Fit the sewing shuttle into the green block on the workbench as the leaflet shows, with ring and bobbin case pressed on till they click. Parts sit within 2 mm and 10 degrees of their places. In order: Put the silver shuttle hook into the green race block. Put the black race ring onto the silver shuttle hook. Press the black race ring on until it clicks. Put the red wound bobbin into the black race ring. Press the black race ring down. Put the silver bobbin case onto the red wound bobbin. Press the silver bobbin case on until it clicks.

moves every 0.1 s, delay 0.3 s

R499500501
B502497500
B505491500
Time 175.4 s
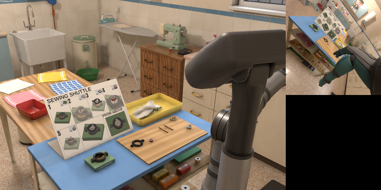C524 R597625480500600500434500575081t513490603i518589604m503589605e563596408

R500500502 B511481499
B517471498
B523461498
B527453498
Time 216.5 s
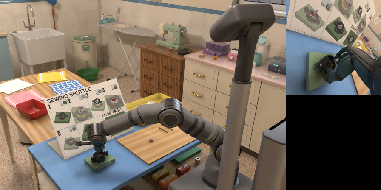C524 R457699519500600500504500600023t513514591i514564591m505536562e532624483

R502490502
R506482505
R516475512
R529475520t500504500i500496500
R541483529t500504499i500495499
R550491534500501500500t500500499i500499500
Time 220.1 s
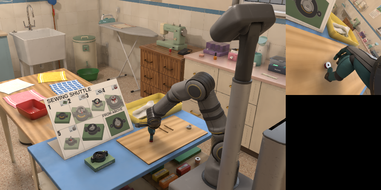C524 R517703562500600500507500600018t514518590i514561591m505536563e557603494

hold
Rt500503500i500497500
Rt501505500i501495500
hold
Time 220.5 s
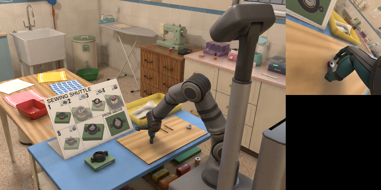C524 R517706562500600500507500600018t514518590i514561591m505536563e555604494

Ri501495500
Rt500502500i500495500
Ri500495500
Rt500502500i500495500
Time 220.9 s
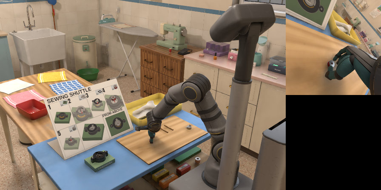C524 R517706562500600500507500600011t515522590i515556592m505536563e555604494

Rt500498500i500499500
Rt500501499i500498499m500500499
Rt500503499i501497498m500500498
Rt501505498i501496498m500500497
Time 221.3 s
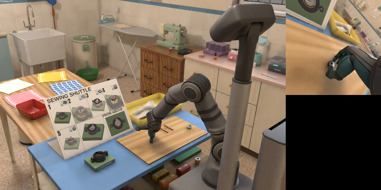C524 R517706562500600500507500600008t514523591i515552592m505536563e555604494

Rm500500497
Ri500495498m500500497
Rt500505498i501494498m500500497
hold
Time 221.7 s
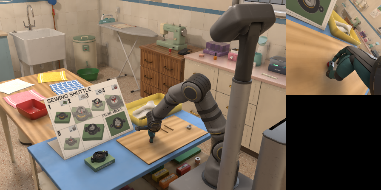C524 R517706562500600500507500600007t515524590i515552592m505536560e555604494

Rt500506498i501493497m500500497
R500499501
R500492501
R499482500t500507497m500500498
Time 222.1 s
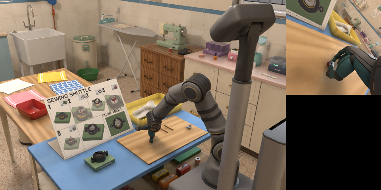C524 R517706562500600500507500600007t515524591i515552592m505536557e555604494

R495469496500498500500
R487460491500495500500
R474464482500490500500m500501499
R460473474500485500500
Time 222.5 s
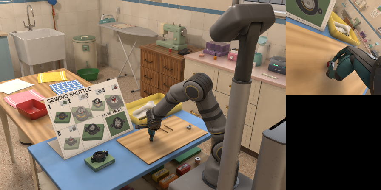C524 R517701561500600500507500600007t514524591i515552592m505536554e559602494

R450487467500482500500
R445494464500480500500
R445499462499479500500
R445500462499479500500
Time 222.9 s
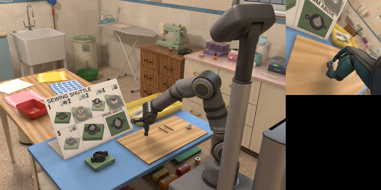C524 R505691554500600500492500600007t514524591i515552592m505537553e563600491

R445500462499479501500
R444501462500479501500
R445500463500479501500
R446500463500480500500
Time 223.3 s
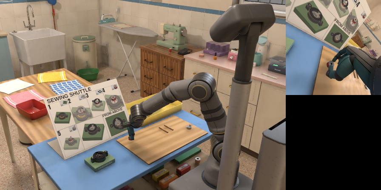C524 R487691540500600500469500595008t514524591i515552592m505537553e558602490

R451501467500482500500
R456502470500484501500
R465505476500486501500
R472506481499489501500
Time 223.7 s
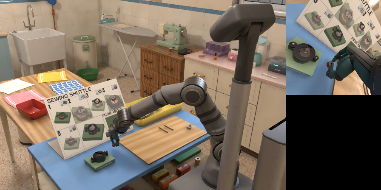C524 R468691528501600500447500585007t514524591i515552592m505537553e550606489

R483508489499493501500
R490509494t501504498i501495498m500501499
Rt501502499i501497499
Rm500500501
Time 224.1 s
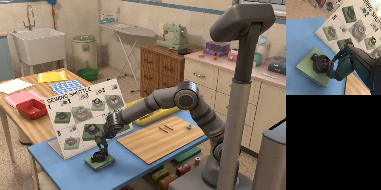C524 R458693520500600500436500577007t514524591i515552592m505537553e545610489

hold
R501500501500500500500m500499502
hold
R501500501
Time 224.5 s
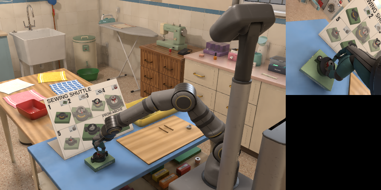C524 R457695519500600500435500576008t515524591i515551592m505537554e544611489

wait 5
R501501501
R502504502
R502506502
R501507502
R500506501
